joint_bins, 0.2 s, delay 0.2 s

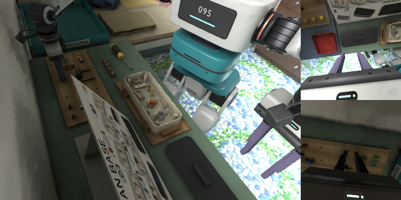R joints 88 56 -92 82 -90 86 -134, 518 -370 12, 0 0 -100, -33 -94 0, 31. L joints 114 64 -94 98 103 -106 16, 438 360 189, 0 0 -100, -33 -94 0, 50. Torso joints 282. Base. Camera 765 289 583, -54 -40 -74, -67 74 9

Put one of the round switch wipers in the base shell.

128 128 128 128 128 128 128 1 128 128 128 128 128 128 128 99 128 128 128 128
